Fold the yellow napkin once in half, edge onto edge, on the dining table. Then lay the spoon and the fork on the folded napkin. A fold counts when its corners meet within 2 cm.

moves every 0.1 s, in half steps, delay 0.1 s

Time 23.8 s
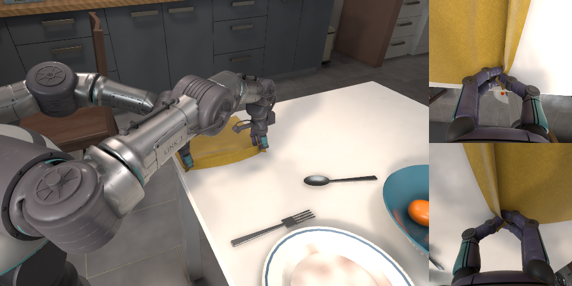C535 R529613406512599508464497593000t500498591i508504594m492503594e494555358 L483613389518598512535505407000t500503591i508496594m492498593e421558382

Rt500509495i500491496m500492496 Lt500491496i500510496m500506498
R500498500t500508496i500491496m500493496 L500498500t500492496i500509496m500505498
R500494500i500491497m500493497 L500494500t500492496i500509496
R500486500t500507497i500492497 L499488498t500492496i500509496m500505498
R499480498m500494497 L499480498
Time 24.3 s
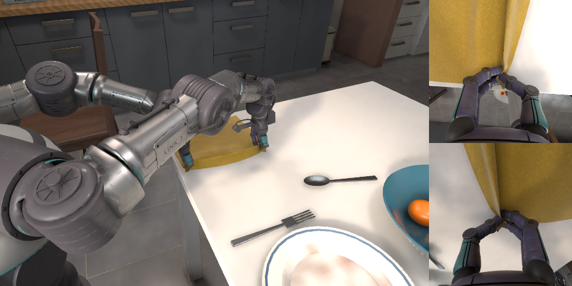C535 R529612406512599508464497593000t500498592i508505595m492503595e494555358 L483612389518598512535505407000t500503593i508495595m492497594e421557382

R499474498 L498474499t500493497i500509497
R498470499m500493497 L498468499
R498464499t500507497 L496466499
R498470499 L496470499t500492496
R498484499 L498484499
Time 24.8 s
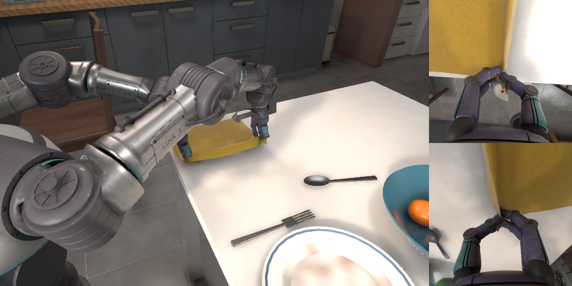C535 R529604406512599508464497593000t500498593i508505595m492503595e494549357 L483604389518598512535505407000t500503593i508496596m492497595e420553383

L499494498
hold
hold
R507484486500504500500 L504486491501502496500
R513468470500506500500 L509468479504506491500
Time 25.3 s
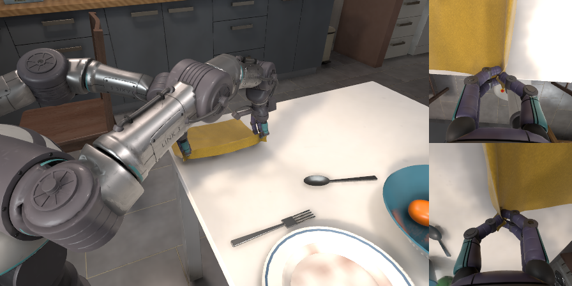C535 R529602405512599508465497594000t500498593i508505595m492503596e494546356 L483602388519597512535505406000t500503593i508495596m492497595e420551383

R520448451500510500500 L514450467506510484500
R527432437500514500500 L520434457507514480500
R527422433500516500500 L519422456508516477500
R525416437500514500500 L517416456508514475500
R520412451500510500500 L513412463505508480500
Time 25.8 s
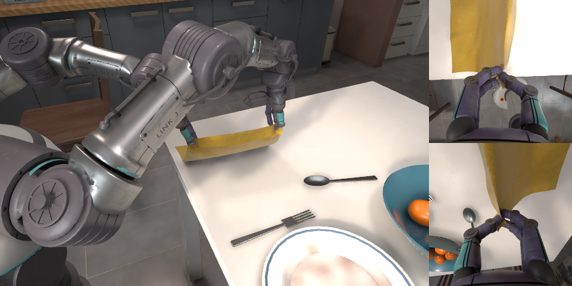C535 R536584389513599507477496597000t500498593i508505595m492503596e496529344 L488584377539591515524506403000t500503593i508495596m492497595e417540381

R513408463 L511408472502504485500
R507404473 L506406478501502487500
R505412486 L501412487502500491500
R496456518501500498500 L495456520501500502500
R487504551507500494500 L491504552500500515500
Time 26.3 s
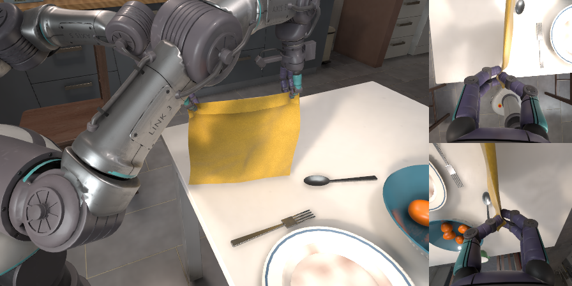C535 R538562383513599507479496598000t500498593i508505595m492503596e495524339 L490562373547587516523505403000t500503593i508495596m492497595e415532377

R482534573512500491500 L486534572499500519500i500510496
R482546579519500487500 L482546579499500519500
R481548582523500484500 L481546584500498515500
R481542582524500483500 L483540583501498510500m500506497
R481536582527500485500 L483534583503500505500
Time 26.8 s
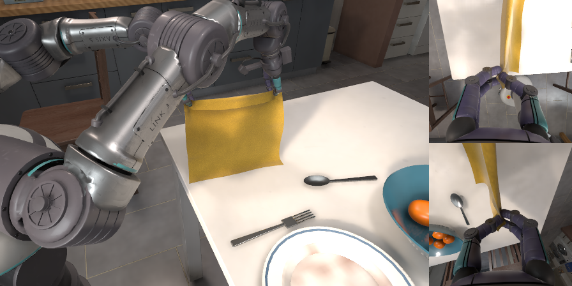C535 R533573406526593524477482596000t500498593i508505595m492503596e491530350 L485573396533593515523508403000t500503593i508496596m492497595e416541383

R481536577525498487500 L482536579504500501500
R486550562518498491500 L484550562
R489568544513500494500 L489568544500500500500
R493580529 L495578528499500502500
R496580518 L496580518499500504500
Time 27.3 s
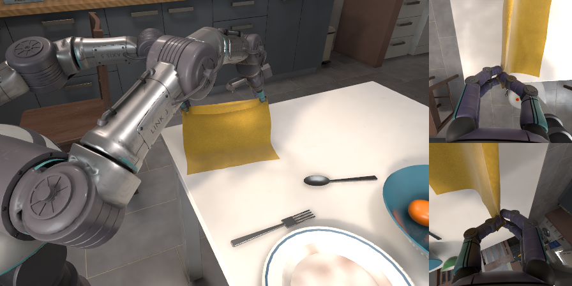C535 R529589422533587538475469592000t500498593i508505595m492503595e488541358 L481589411532593516522509403000t500503593i508496596m492497595e414551388

R497566511 L497568511499500504500
R498548507 L498548509499500504500
R499526504 L499524504
hold
hold
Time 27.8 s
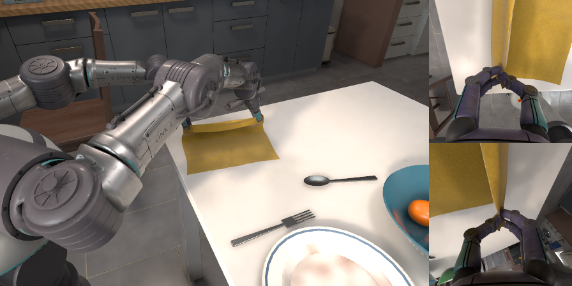C535 R529601424533586538475469592000t500498593i508505595m492503595e488549361 L481600413529594516522509403000t500503593i508496596m492497595e416557388

hold
hold
hold
hold
hold
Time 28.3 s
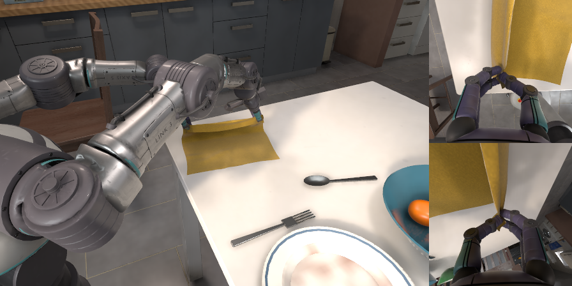C535 R529600424533587538475469592000t500498593i508505595m492503595e488549360 L481600413529594516522510403000t500503593i508496596m492497595e416557388

R506502482493500506500 L503502481499500502500
R511508462484500510500 L508508461495500503500
R513512447477498514500 L512512445495500505500
R514514438473498515500 L516514436497500505500
R517516433474500517500 L515516432499500502500
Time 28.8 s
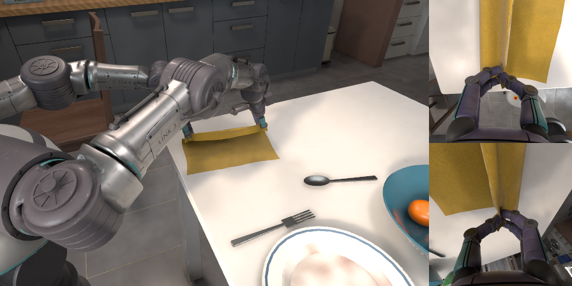C535 R531603413523594524477482595000t500498593i508505595m492503596e493548357 L483603402526596513522508403000t500503593i508496596m492497595e418557386

R516516436474500517500 L513516434498500501500
R512516445477500514500 L510516444
R509516456482500511500 L508516454
R506520476489500507500 L504520476
R501524496 L500524494
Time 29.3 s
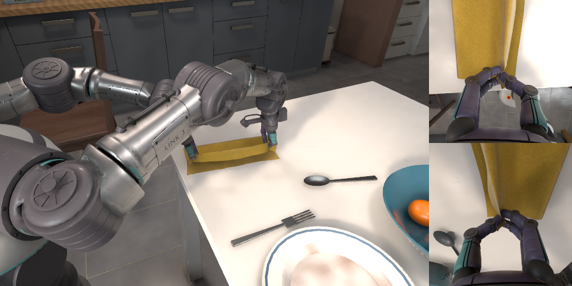C535 R534607400512599507478496597000t500498593i508505595m492503596e497549355 L486607389525596512522507403000t500503593i508496596m492497595e420557383

R499522504 L499522502
R499518504 L497518505
R499510502 L499510504
R499502502
L498500501
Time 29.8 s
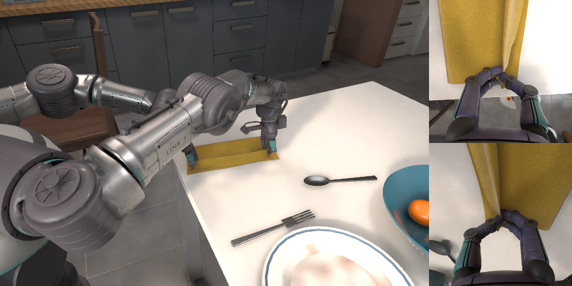C535 R534612400511599506478497597000t500498593i508505595m492503596e497554355 L486612390525596512522507403000t500503593i508496596m492497595e421560383

hold
L500500500
hold
hold
Lt500492496
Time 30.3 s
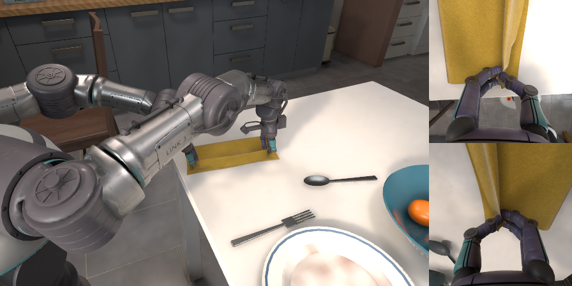C535 R534612401511599506478497597000t500498593i508505595m492503596e497554355 L486612390525596512522507403000t500503594i508496596m492497595e421560383

R500500500t500504498i500494498m500496498 Lt500495498i500506497m500503499
Rt500497501i500500501m500502500 Lt500502501i500500499m500497501
Rt500492503i500504501m500506501 Lt500507502i500495500m500494502
Rt500491503i500505501m500506501 Lt500508502i500495500m500493501
Li500495501m500495501
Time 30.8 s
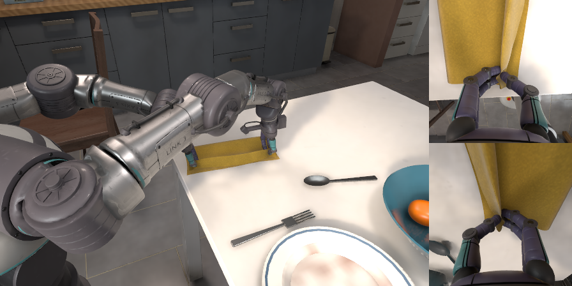C535 R534612401511599506478497597004t500492595i508508597m492508596e497554356 L486612390525596512522507403004t500508595i508493596m492493596e421560383

Ri500502500
Rt500496500i500504500m500504500 Lt500504500i500495500m500495500
Rt500496500i500504500m500504500 Lt500504500
hold
Rm500502500
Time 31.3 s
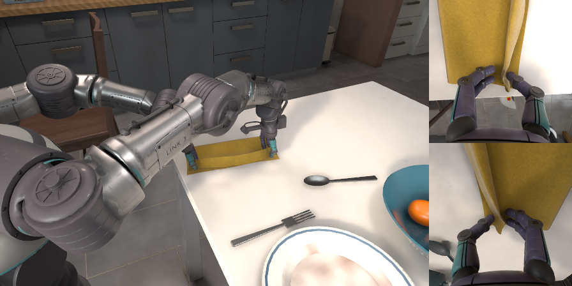C535 R534612401511599506478497597014t500486596i508512597m492512597e497554356 L486612390525596512522507403015t500514596i508487596m492487596e421560383

hold
Rt500499500i500501500m500502500 Lt500502500i500497500m500498500
Rt500496500i500505500m500505500 L499498502t500504500i500495500m500495500
Rt500496500
L500500500
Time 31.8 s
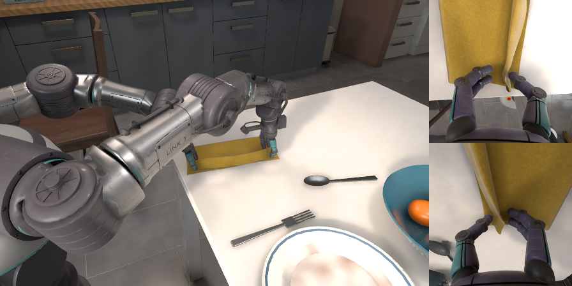C535 R534612401511599506478497597022t500483596i508517597m492517597e497554356 L486612390525596512522507403023t500518596i508483596m492483596e420560383

hold
hold
hold
hold
R498478501 L498488499
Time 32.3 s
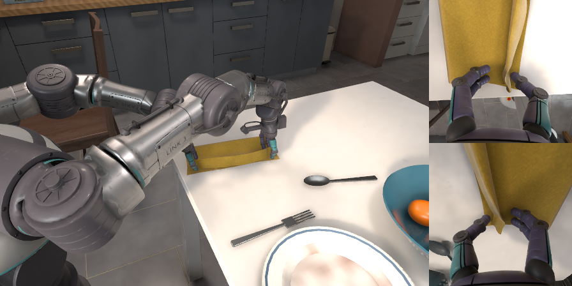C535 R534612401511599506478497597025t500481596i508518597m492518597e497554356 L486612390525596512522507403025t500518596i508482596m492481596e421560383

R499458498 L497474497
R508446485498502501500 L495460495
R521442472500504500500 L491454496
R540456450501506502500 L478456502499500502500
R555472436501508502500t500498500i500501500m500501500 L460462506498500507500
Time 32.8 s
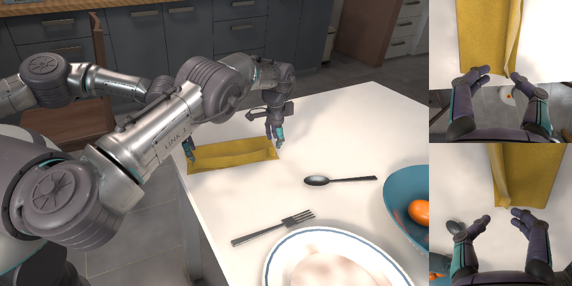C535 R539600394511599505481497598025t500481596i508518597m492518597e499544351 L483602390525596512522507403025t500519596i508482596m492481596e417553386

R546488446500508500500t500495500i500505500m500505500 L445470513494500510500
R530498465500506500500t500499500i500501500m500501500 L434474518495500512500
R522504475t500497500i500504500m500504500 L431476521495500512500
R522506475500504500500t500499500i500501500m500501500 L431476521493500512500
R522508473t500495500i500505500m500505500 L431476521493500512500
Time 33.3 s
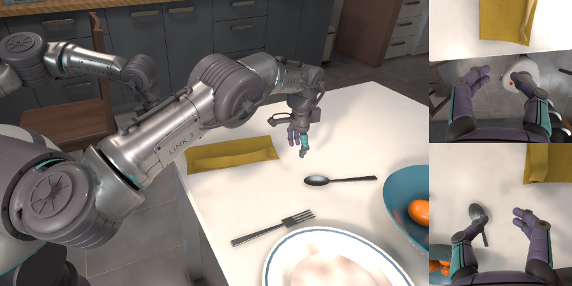C535 R548599385510599505485496599032t500478596i508521597m492521597e504543345 L468595394516598508521504402025t500519596i508482596m492481596e407547393

R522510473500504500500t500499500i500501500m500501500 L430476519495500512500
R524510473t500496500i500504500m500504500 L430476519495500512500
R524510473500504500500t500499500i500501500m500501500 L433478520493498512500
R524510473t500495500i500505500m500505500 L441480518495498512500
R522510475500504500500t500499500i500501500m500501500 L450482513496500509500
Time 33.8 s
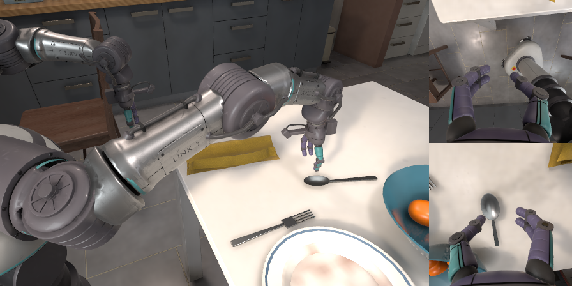C535 R554602377511599505489496599039t500474596i508525597m492525597e507545342 L449589399505600502522501402025t500519596i508482596m492481596e392542399

R516508481t500496500i500504500m500504500 L461486510496500507500
R509504487t500494500i500506500m500507500 L473490507497500505500
R504502493t500490500i500510500m500510500 L486494504
R501500498t500489500i500511500m500511500
Rt500488500i500512500m500512500 L500500500
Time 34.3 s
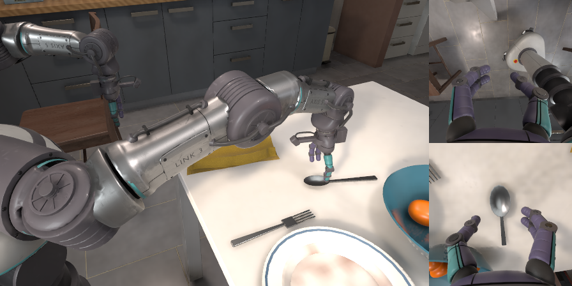C535 R558603373511599505491496599056t500466596i508533597m492534597e509547340 L441586401500600500522500402025t500519596i508482596m492481596e385541400

Rt500488500i500512500m500512500
Rt500490499i500511499m500510499
hold
Rm500503500
hold
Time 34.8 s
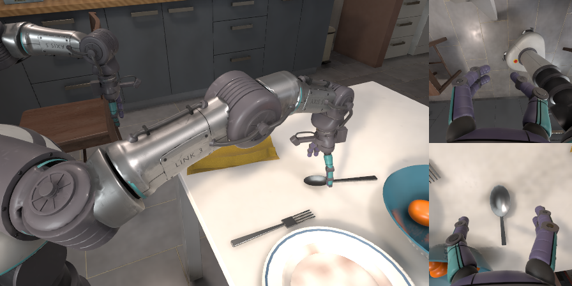C535 R558603373511599505491496599083t500451596i508549597m492549596e509547340 L441586401500600500522500402025t500519596i508482596m492481596e385541400

Rt500499500
hold
hold
hold
hold
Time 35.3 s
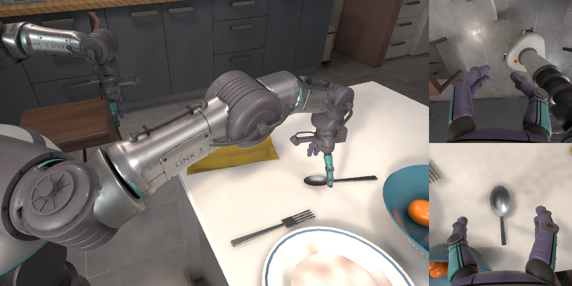C535 R558603373511599505491496599083t500450596i508549596m492550597e509547340 L441586401500600500522500402025t500519596i508482596m492481596e385541400

hold
hold
hold
R500504500t500503500i500497500m500497500
R502510499500502500500t500505502i500496502m500496501
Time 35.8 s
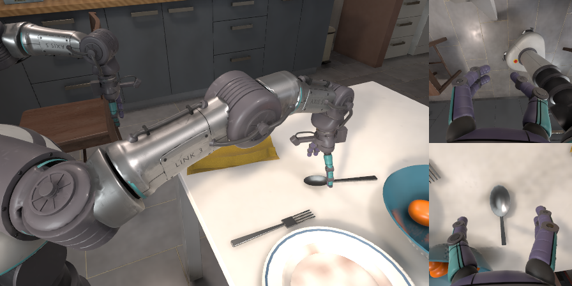C535 R558604373511599505491496599083t500451596i508549597m492549597e509548340 L441586401500600500522500402025t500519596i508482596m492481596e385541400

R502516499499502498500t500502500i500498500m500499500
R501522502499502496500t500503500i500496500m500497500
R501522502501502496500t500506498i500493498m500494499
R501522502t500509495i500491495m500491496
R502522499501500498500t500510492i500490492m500490492
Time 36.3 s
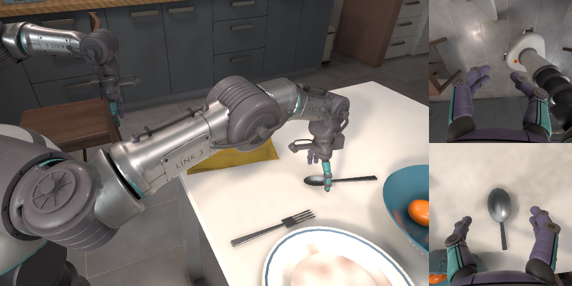C535 R558609374513599505492496600073t500457596i508541597m492542597e509550340 L441586401500600500522500402025t500519596i508482596m492481596e385541400

R502520499499500496500t500509491i500490490m500490490
R500516500t500505494i500497495m500491491
R501516502499502498500t500503496i500496496m500497496
R501518502t500503496i500497497m500498497
R500518500t500503498
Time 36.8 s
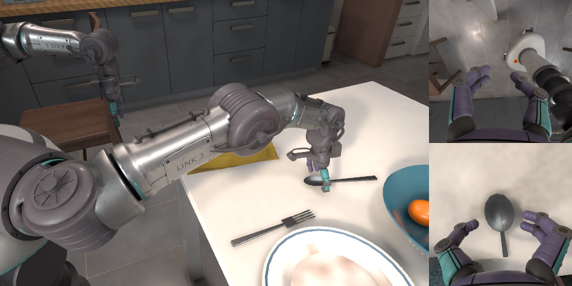C535 R558615374515599504493497600048t500469585i508529587m492529586e509553342 L441586401500600500522500402025t500519596i508482596m492481596e385541400

R499512498t500502500i500499500m500499500
Rt500501501i500500499m500499500
Rt500501500i500500501
Rt500504500i500499500m500499499
Rt500506500i500495500m500496499
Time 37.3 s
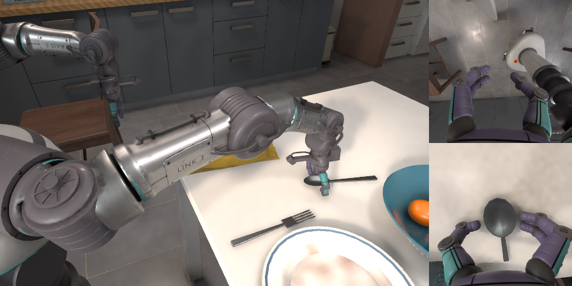C535 R558616374515599504493497600045t500471584i508528585m492528586e510554342 L441586401500600500522500402025t500519596i508482596m492481596e385541400

hold
Rt500504500m500495500
Ri500495500m500495500
Ri500495500m500495500
Rt500501500i500495500m500495500
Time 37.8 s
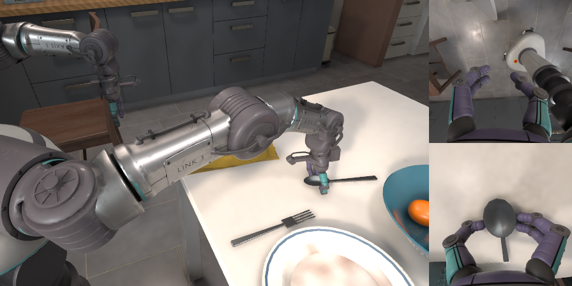C535 R558616374515599504493497600034t500477584i508523585m492522585e510554342 L441586401500600500522500402025t500519596i508482596m492481596e385541400

Rt500502500i500495500m500495500
Rt500503500i500495500m500495500
R500494500t500503500i500495500m500495500
R500488500t500499500i500495500m500500499
R498478501t500501499i500499500m500498499
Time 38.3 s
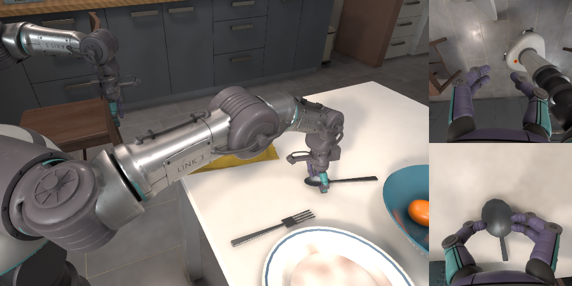C535 R558615374515599504493497600027t500478585i508516585m492517586e509553342 L441586401500600500522500402025t500519596i508482596m492481596e385541400

R498470501t500505497i500497498m500496498
R498462499t500509496i500496497m500493497
R498460499i500494497
R498474499t500509497i500493497m500492497
R499490498
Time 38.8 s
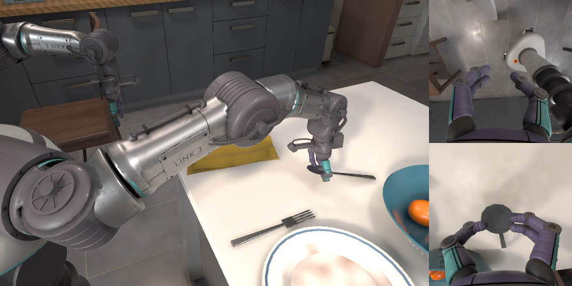C535 R558606374515599504493497600025t500479584i508516584m492516585e509547340 L441586401500600500522500402025t500519596i508482596m492481596e385541400

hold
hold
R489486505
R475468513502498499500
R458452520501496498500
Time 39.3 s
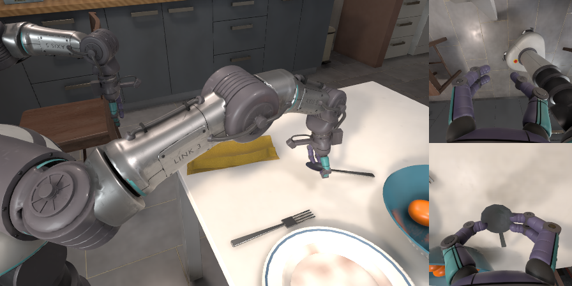C535 R556604375515599504493497600025t500479584i508516584m492516585e508546340 L441586401500600500522500402025t500519596i508482596m492481596e385541400

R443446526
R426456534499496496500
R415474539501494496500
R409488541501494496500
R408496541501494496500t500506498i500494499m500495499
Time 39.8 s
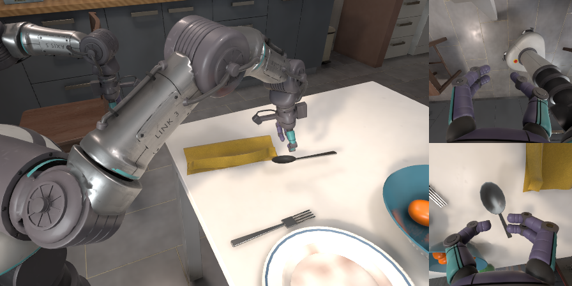C535 R538594383519598506488496599014t500485582i508512583m492510583e498530342 L441586401500600500522500402025t500519596i508482596m492481596e385541400

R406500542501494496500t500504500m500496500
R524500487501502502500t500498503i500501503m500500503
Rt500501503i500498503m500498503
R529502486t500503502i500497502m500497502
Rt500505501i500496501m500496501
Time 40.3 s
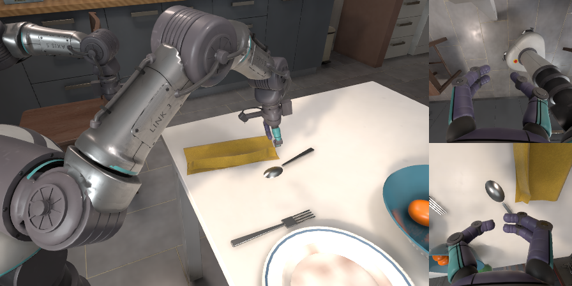C535 R533594385519598506487496599008t500488584i508508585m492507585e493527344 L441586401500600500522500402025t500519596i508482596m492481596e385541400

Rt500505500i500495500m500495500
R501502498498498501500t500498500i500504500m500505500
R501508498497492503500t500493500i500509500m500510500
R501516498497484505500t500490500i500512500m500513500
R503524497496476507500t500489501i500513500m500513500
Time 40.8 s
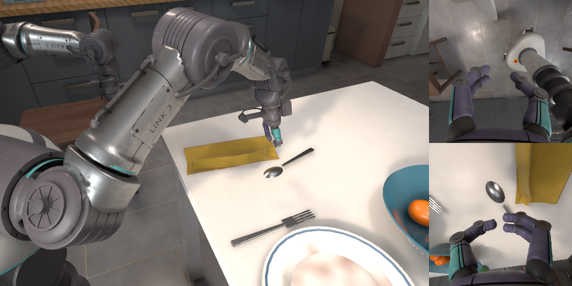C535 R533596385517598506481498598013t500487584i508512585m492511585e495528344 L441586401500600500522500402025t500519596i508482596m492481596e385541400

R503530497494470510500t500489500i500512500m500513500
R505532497492468510500t500491501i500509500
R505534495492468510500t500494500
R505534495492468510500
R503532497494470510500
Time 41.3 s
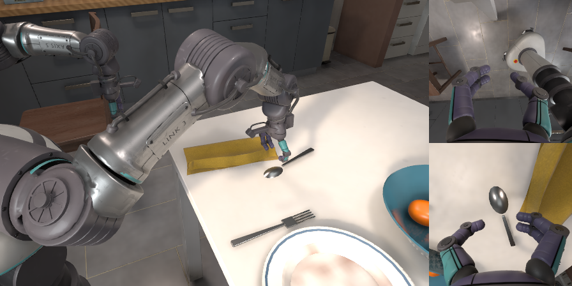C535 R534605384506600502453501588037t500475585i508524585m492524585e501536344 L441586401500600500522500402025t500519596i508482596m492481596e385541400

R503532497494474510500
R503532497496482507500
R502534499499490502500
R500534500
R500526500500500500500
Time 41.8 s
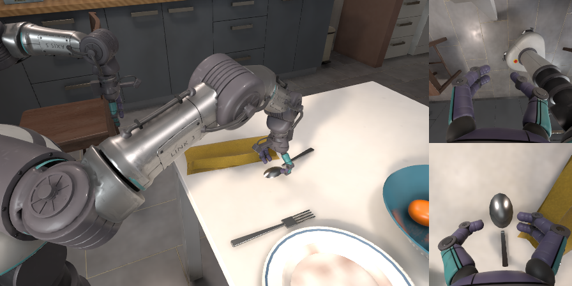C535 R535614384501600500441500580038t500474585i508524585m492524585e504544345 L441586401500600500522500402025t500519596i508482596m492481596e385541400

R500518500
hold
Ri500501500
R499502498t500505500i500498500m500498500
Rt500507500i500495500m500495500
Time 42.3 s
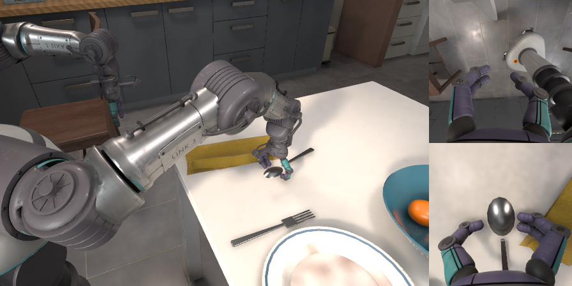C535 R535616384500600500441500581038t500474584i508524585m492524585e504546346 L441586401500600500522500402025t500519596i508482596m492481596e385541400

Rt500505500
Ri500495500m500495500
Ri500495500m500495500
Rt500501500i500495500m500495500
Rt500498500i500499500m500499500
